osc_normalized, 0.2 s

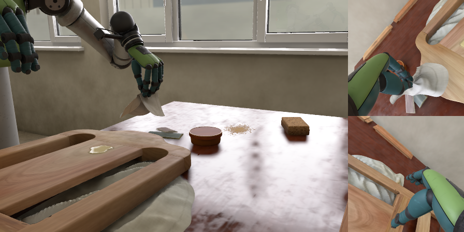R 624 0 287, 0 0 -100, 89 46 0, 96, tips 15 -12 123, 21 106 124, 4 106 125, -13 107 122, -28 104 102. L 360 388 148, -1 1 -100, -97 -26 0, 0, tips 15 -37 125, 22 -48 125, 7 -49 126, -12 -47 122, -28 -48 109. Camera 1257 -77 342, -82 51 -26, 53 84 -3

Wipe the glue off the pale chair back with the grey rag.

[0.000, 0.000, 0.000, 0.000, 0.000, 0.000, -1.00, 0.000, 0.000, 0.000, 0.000, 0.000, 0.000, 0.000, 0.000, 0.000, 0.000, 0.000, 0.000, 0.000, 0.000, 0.000, 0.084, -0.156, -0.002, 0.008, -0.010, -0.043, 1.00, 0.000, 0.000, 0.000, 0.000, 0.000, 0.000, 0.000, 0.000, 0.000, 0.000, 0.000, 0.000, 0.000, 0.000, 0.000]
